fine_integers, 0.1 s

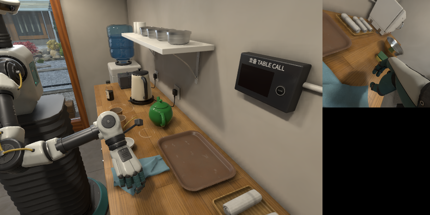R 415 -601 61, 2 -8 -100, 27 -96 8, 24, tips 15 27 124, 24 66 125, 6 66 125, -10 40 66, -21 39 59. Camera 357 -1011 555, 32 83 -46, 93 -36 -1
41496,-60142,6121,30314,4250,64,2414,1490,2715,12408,2393,6645,12530,641,6613,12526,-1012,3987,6628,-2109,3923,5917

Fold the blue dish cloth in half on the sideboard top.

40706,-58664,4152,30471,6536,42,2398,1488,2721,12408,2359,6667,12526,643,6609,12529,-1019,3980,6631,-2146,3934,5867
